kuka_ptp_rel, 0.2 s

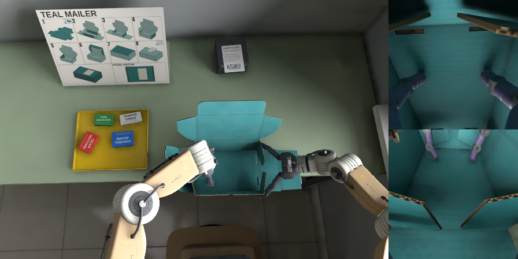R joints 64 40 -87 70 -33 41 128, 448 -129 842, 3 90 -44, 100 -3 0, 126, tips 0 -96 130, 0 94 134. L joints 95 -5 -116 60 -57 21 -21, 453 26 838, -1 -20 -98, 100 -3 -1, 72, tips 0 44 146, 0 -44 146. Torso joints 480. Base. Camera 264 91 1930, 30 -1 -96, -4 -100 0

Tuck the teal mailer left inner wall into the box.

R: PTP_REL {A1 1.46, A2 1.09, A3 -1.87, A4 1.91, A5 1.92, A6 0.03, A7 2.16}
R: SET_thumb({thumb_x 0.0, thumb_y 2.3, thumb_z 1.8})
R: SET_index({index_x 0.0, index_y -2.3, index_z 1.6})
L: PTP_REL {A1 0.05, A2 0.02, A3 0.03, A4 0.05, A5 -0.03, A6 0.00, A7 0.02}
L: GRIP(76.3)
